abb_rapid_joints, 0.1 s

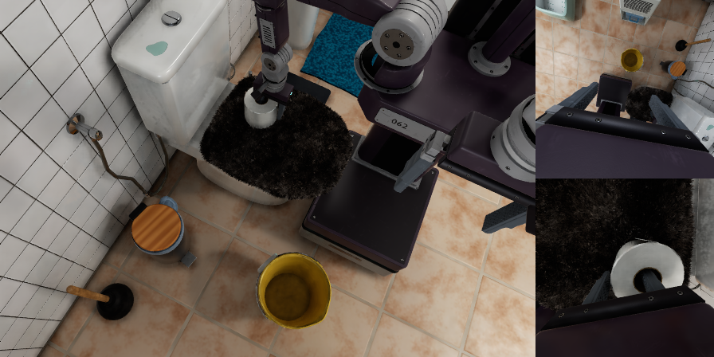R joints 99 88 104 1 -12 -99, 19 -454 505, 0 0 -100, 0 -100 0, 58. L joints -35 38 27 0 114 35, 402 -57 1117, 0 0 -100, 0 -100 0, 110. Torso joints 575. Camera 661 -218 1566, -37 -12 -92, -44 89 6
T_ROB_R: MoveAbsJ [98.6,87.8,103.9,0.9,-11.7,-99.4], vmax, fine, tool0;
T_ROB_R: g_MoveTo 58.4;
T_ROB_L: MoveAbsJ [-35.3,38.5,27.3,0.1,114.2,35.3], vmax, fine, tool0;
T_ROB_L: g_MoveTo 110.0;
Set_torso [574.9];

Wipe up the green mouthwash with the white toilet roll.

T_ROB_R: MoveAbsJ [98.5,91.1,100.2,1.0,-11.5,-99.5], vmax, fine, tool0;
